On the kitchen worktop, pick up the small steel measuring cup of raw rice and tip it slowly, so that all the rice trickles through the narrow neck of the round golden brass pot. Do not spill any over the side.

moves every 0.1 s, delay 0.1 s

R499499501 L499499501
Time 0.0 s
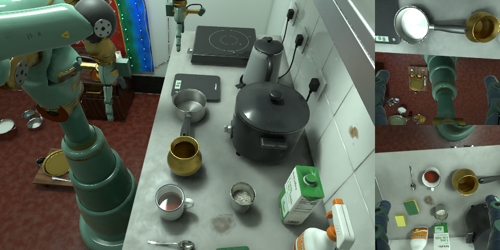C548 R463595354500600500509500600083t500451596i500549597e408548323 L494602426500600500491500400083t500550596i500451597e465579479

R499501501 L499502501
R498507501e502508500 L498508501e501510499
R498515501e502517500 L498515501e501519498
R499521501e503522500 L499521501e502525498
R499525501e504522500 L499525501e502527499
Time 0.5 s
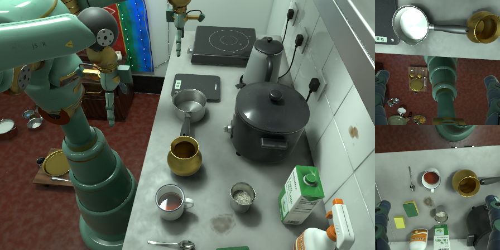C548 R463601354500600500509500600083t500450596i500549597e409552322 L494608426500600500491500400083t500550596i500451597e466583479

R499523501e503521500 L499523501e501524500
R498521501e503521500 L499520501e501522499
R498519501e502520500 L498519501e501522499
R499519501e503519501 L498520501e501522499
R499519501e503519501 L499519502e501522499
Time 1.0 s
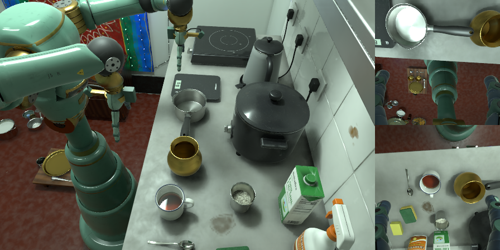C548 R463613354500600500509500600083t500450596i500549597e409564322 L494620426500600500491500400083t500550596i500451597e466597479

R499518501e502520501 L499517501e502521499
R498517501e502521500 L498518501e502521498
R498514501e501519501 L498515501e502520498
R498509501e501513502 L498509501e501514498
hold
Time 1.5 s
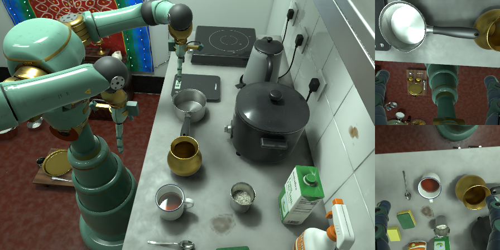C548 R463623354500600500509500600083t500450596i500549597e409575322 L494630426500600500491500400083t500550596i500451597e467608479

L499499501
hold
hold
hold
hold
R500499498500503499500
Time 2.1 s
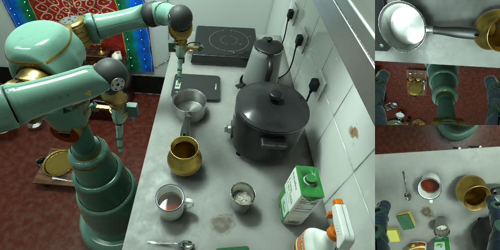C548 R463623354500600500509500600083t500450596i500549597e409577322 L494630426500600500491500400083t500550596i500451597e467609479

R503500494501508497500
R506500489501514494500
R509501484502520492500
R511502479504526490500
R513503473505531488500
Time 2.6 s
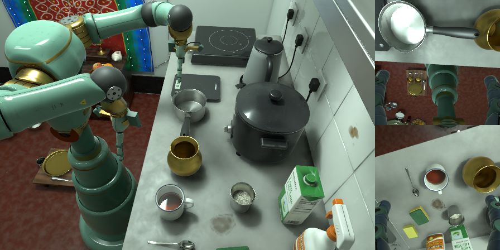C548 R467624348510600502533495594083t500450596i500549597e406579320 L494630426500600500491500400083t500550596i500451597e467609479

R513505468507536487500e490519487
R514507465509540486500
R514510462511543486500
R514513460514545485500
R513516459517546484500
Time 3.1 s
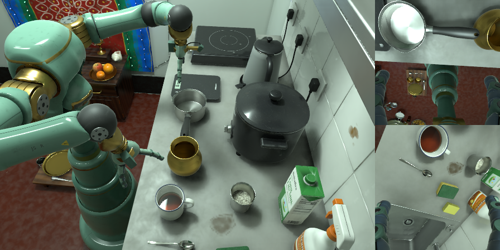C548 R477629327539592501586463536083t500450596i500549597e398593311 L494630426500600500491500400083t500550596i500451597e467609479

R512520460519546484500
R512525463521546484500
R512529467523545485500e497535494
R512533472525543485500
R513538479526540485500e503539499 Le500501499
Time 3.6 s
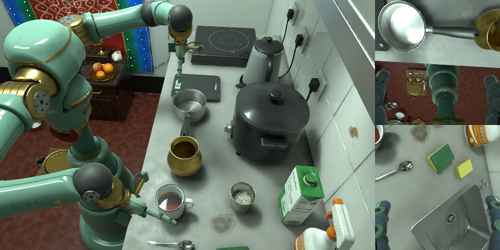C548 R485641308560580494569445453083t500450596i500549597e396609307 L494630426500600500491500400083t500550596i500451597e467609479

R514544486525537486500e507543502
R517549495523534489500e514549506
R523553507521530491500e523553511
R530551522518525491500e530551516
R536543535515520491500e535544521
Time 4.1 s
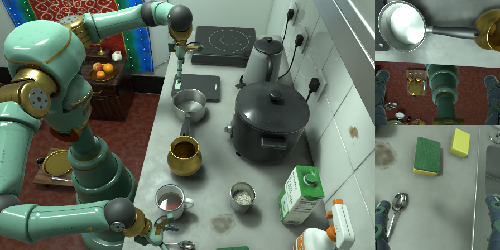C548 R496668305570570485511469406083t500450596i500549597e401634310 L494630426500600500491500400083t500550596i500451597e467609479

R538532544512516491500e538536524
R538522550510512490500e538528526
R536512552509508489500e536521527
R533504551507505489500e533514526
R528499548505503490500e530509524
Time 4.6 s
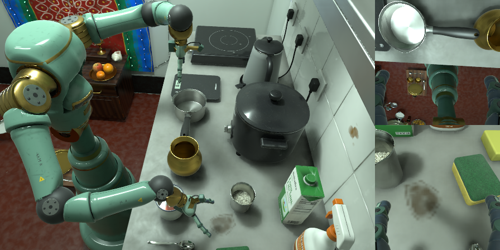C548 R519682333579559482484492402083t500450596i500549597e424653325 L494630426500600500491500400083t500550596i500451597e467609479

R522495542504502491500e525506520
R517494534504501493500
R511494525503500495500e514502513
R506495514501500496500
R501498506
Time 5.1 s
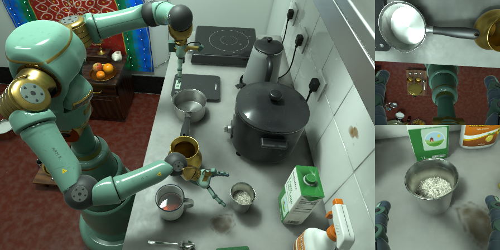C548 R528679349585551484482500402083t500450596i500549597e432655332 L494630426500600500491500400083t500550596i500451597e467609479

hold
hold
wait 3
R497498501
hold
hold
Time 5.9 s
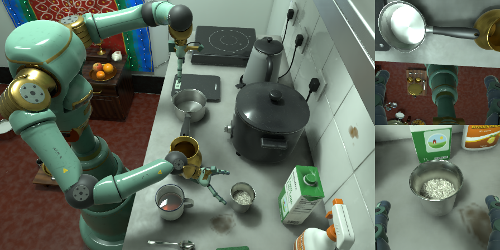C548 R528679350585550484482500402083t500450596i500549597e432655333 L494630426500600500491500400083t500550596i500451597e467609479

hold
R501502500
R504505500
R507509500
R511514499
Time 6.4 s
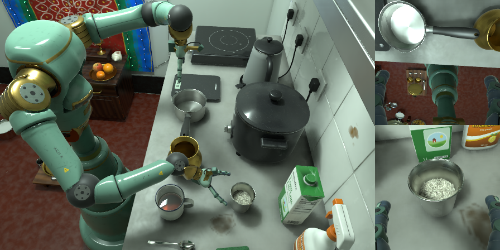C548 R529681350585550484482500402083t500450596i500549597e433655334 L494630426500600500491500400083t500550596i500451597e467609479

R514516498
R516516498
R516514498
R514510498
R511507498
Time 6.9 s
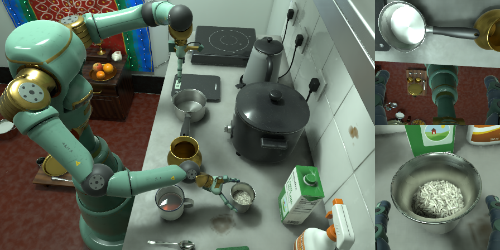C548 R538690349585550484482500402083t500450596i500549597e439656342 L494630426500600500491500400083t500550596i500451597e467609479

R509505498
R506504499
R504502500
R501501500
hold
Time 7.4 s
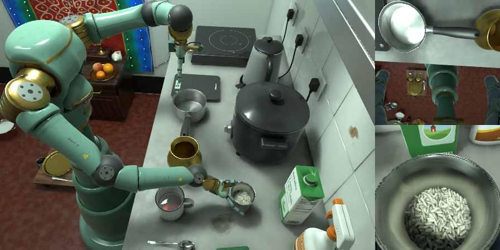C548 R543693348585550484482500402083t500450596i500549597e444655348 L494630426500600500491500400083t500550596i500451597e467609479

hold
Rt500504500i500495500
Rt500505500
Rt500505500
Rt500504500i500496500
Rt500504500i500496500
Ri500496500
Rt500503500i500496500
Rt500503500i500496500
Ri500496500
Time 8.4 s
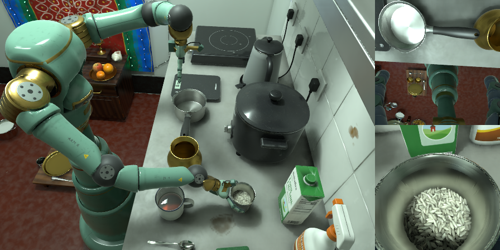C548 R543693348585550484482500402069t500459597i500540597e445655349 L494630426500600500491500400083t500550596i500451597e467609479

Ri500496500
Rt500497500i500496500
Ri500496500
Ri500496500
Rt500504500i500496500
Rt500515500i500482499
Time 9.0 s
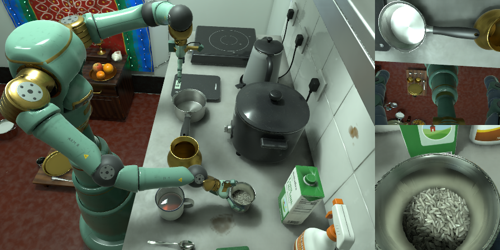C548 R543693348585550484482500402064t500459597i500534597e445655349 L494630426500600500491500400083t500550596i500451597e467609479

Rt500526498i500467493
R498498501t500531495i500458485
R498495501i500458484
R498490501t500530494i500457482
R498481501e501492491
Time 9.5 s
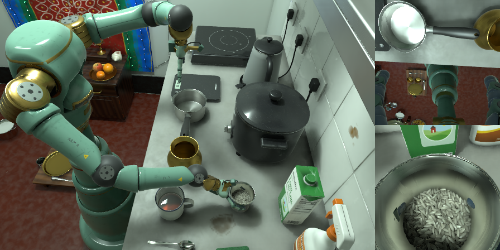C548 R543692348585550484482500402056t500465596i500532597e445655348 L494630426500600500491500400083t500550596i500451597e467609479

R496474501500499500500i500457483
R492466503500497500500
R487459505500495500500
R478458508500492500500
R471460512500488500500e482485469
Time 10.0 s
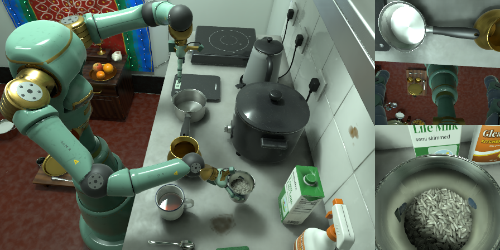C548 R539675349586550489487500401056t500466596i500533597e441650339 L494630426500600500491500400083t500550596i500451597e467609479

R467468514497486501500
R466478516493486503500
R468486516489487504500
R472489514487489505500
R474491513486491506500
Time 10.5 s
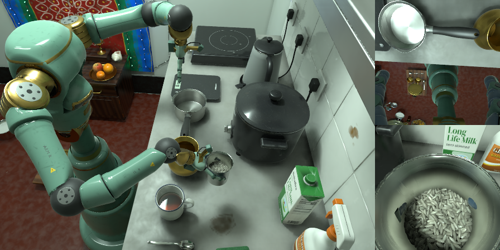C548 R522662357584554504512488402056t500466596i500533597e431644324 L494630426500600500491500400083t500550596i500451597e467609479

R475493512485491506500e498488493
R475494512485492507500
R474495512485493507500
R472496515486493507500
R470496516486494507500
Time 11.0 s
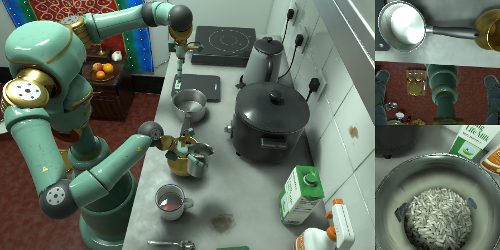C548 R508660363577564499530464412056t500466596i500533597e429638320 L494630426500600500491500400083t500550596i500451597e467609479

R471497516489496506500
R474498514492497504500
R481499510
R488499506498500501500
R494499503
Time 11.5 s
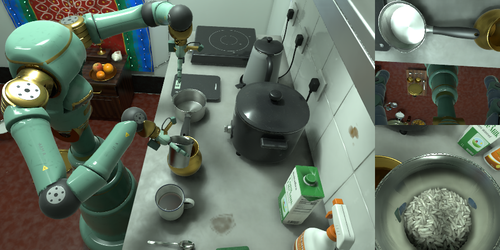C548 R495659369572569494538453420056t500466596i500533597e429637320 L494630426500600500491500400083t500550596i500451597e467609479

hold
hold
hold
hold
hold
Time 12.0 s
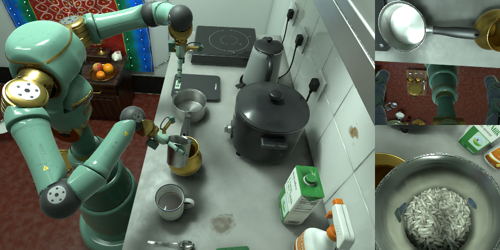C548 R494659370572569493538453420056t500466596i500533597e429637320 L494630426500600500491500400083t500550596i500451597e467609479

hold
hold
hold
R501500500496495501500
R503501500491491502500e503494500
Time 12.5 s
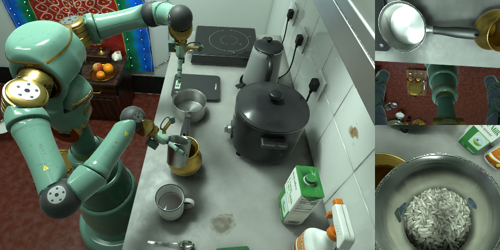C548 R494659370572570493539452421056t500466596i500533597e429637320 L494630426500600500491500400083t500550596i500451597e467609479

R504501500488489502500
R505501500488488502500
R505502500488488502500
R504502501488488501500
R505502501487488500500t500531493i500456482
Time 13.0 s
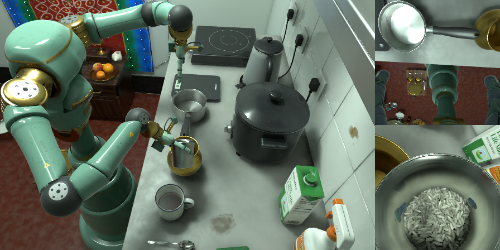C548 R497661369570571493556439443056t500466596i500533597e431635320 L494630426500600500491500400083t500550596i500451597e467609479

R505502502487488499500
R504501503488488499500
R504500504488488499500
R504499504488489498500
R503499503489491498500
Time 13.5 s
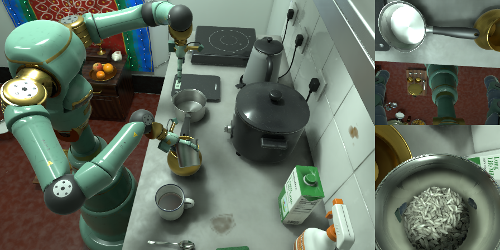C548 R501662370573568493564428473056t500466596i500533597e432634321 L494630426500600500491500400083t500550596i500451597e467609479

R501499503491493498500
R501500503492493498500
R501499503493494497500
R500499502494495498500
R500500503494496498500
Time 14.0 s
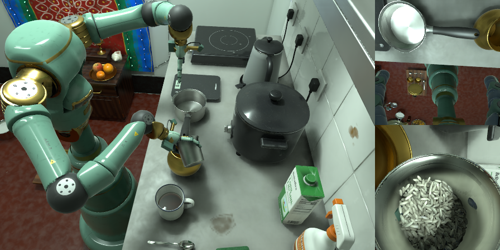C548 R502662371577563493563422494056t500466596i500533597e434634322 L494630426500600500491500400083t500550596i500451597e467609479

R500499503495497498500
R499499503496497498500
R499499502496497498500
R500499502495497498500
R500498503496497498500
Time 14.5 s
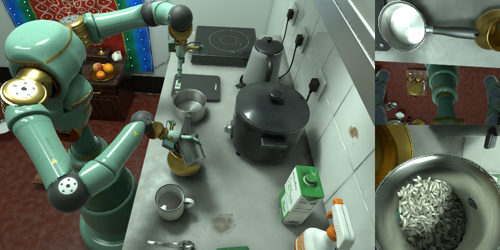C548 R503663372580559492560420506055t500466596i500533597e434634323 L494630426500600500491500400083t500550596i500451597e467609479

R500498502496497498500
R499498502496497499500e503496501
R499498502496498498500
R499499502495498498500
R499499503495497498500
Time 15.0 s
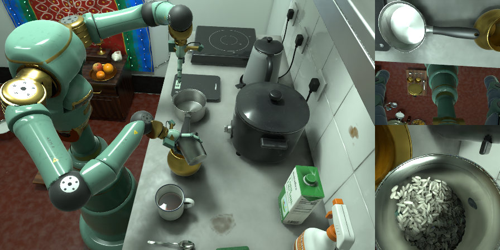C548 R503662373582556492557419514055t500466596i500533597e435634323 L494630426500600500491500400083t500550596i500451597e467609479

R499499503496497498500
R498499502496497498500
R498499502496498498500
R499499502496498498500
R499499503496498498500
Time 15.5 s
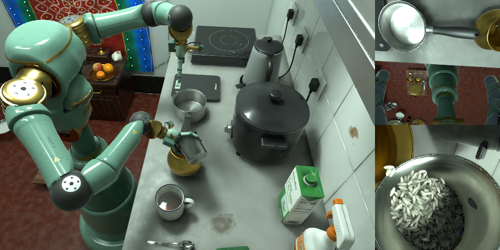C548 R503662374585553492553418523055t500466596i500533597e435634323 L494630426500600500491500400083t500550596i500451597e467609479

R499499503496498497500
R498499502496498498500
R498498502496498498500
R499498502496498497500
R499499502496498497500
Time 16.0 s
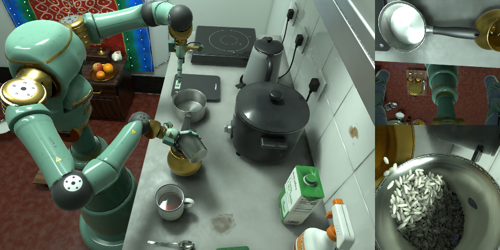C548 R503662375587548492548418531055t500466596i500533597e435635323 L494630426500600500491500400083t500550596i500451597e467609479

R499499502496498498500
R498498502496498498500
R498498502496498498500
R498498502496498497500
R498498503496498497500
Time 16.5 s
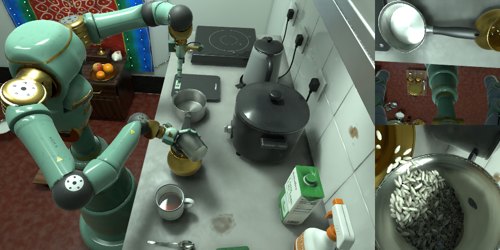C548 R503662376590544492543419539055t500466596i500533597e436635324 L494630426500600500491500400083t500550596i500451597e467609479

R498498503496498497500
R498498503496499498500
R498498502496499498500
R499498502496499497500
R498498502496498497500
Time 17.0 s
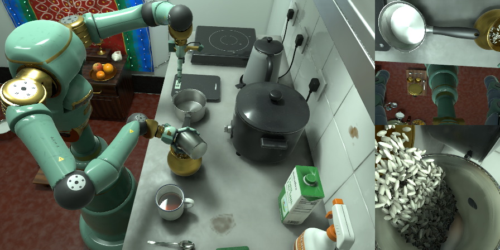C548 R503661377592539491538420546055t500466596i500533597e436636324 L494630426500600500491500400083t500550596i500451597e467609479

R498498503496498497500
R498499503496499497500
R498499502496499498500
R498498502496499498500
R497498502496499497500
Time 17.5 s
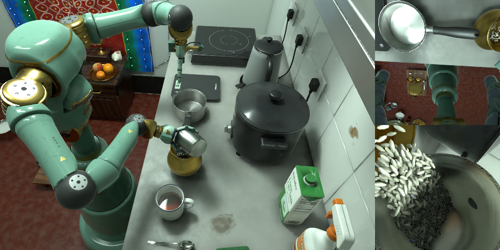C548 R503661378594534491533422553055t500466596i500533597e436636325 L494630426500600500491500400083t500550596i500451597e467609479

R497498502496499497500
R498498502497499497500
R498498502497499497500
R498499502496499497500
R498499503496499497500e504498502
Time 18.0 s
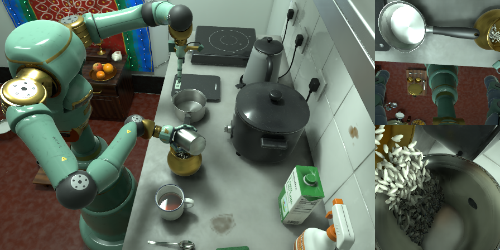C548 R502660378596527491528424558055t500467596i500533597e436637325 L494630426500600500491500400083t500550596i500451597e467609479

R498499503496499497500
R498498502496499497500
R497498502496499497500
R497499502495499497500
R498499502495499496500
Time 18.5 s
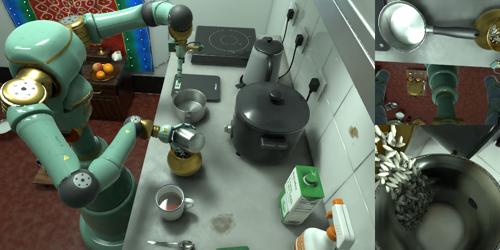C548 R501660379597521491522427565055t500467596i500533597e437637326 L494630426500600500491500400083t500550596i500451597e467609479

R498499502495499496500
R497499503495499496500
R497499503495500496500
R497499503495500496500
R497499503495499496500
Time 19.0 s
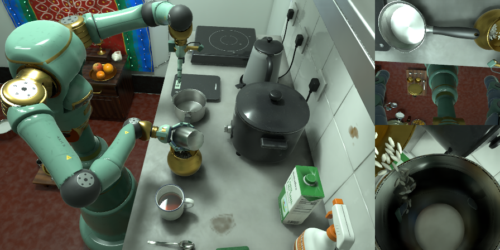C548 R500660381599512490515433572055t500467596i500533597e438639327 L494630426500600500491500400083t500550596i500451597e467609479

R497499502495499496500
R497499502495500496500
R498499502496500497500
R499499502
hold
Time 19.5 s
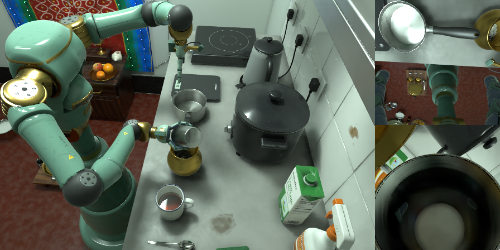C548 R500659381599506491511437577055t500467596i500533597e438640328 L494630426500600500491500400083t500550596i500451597e467609479

hold
hold
hold
hold
hold
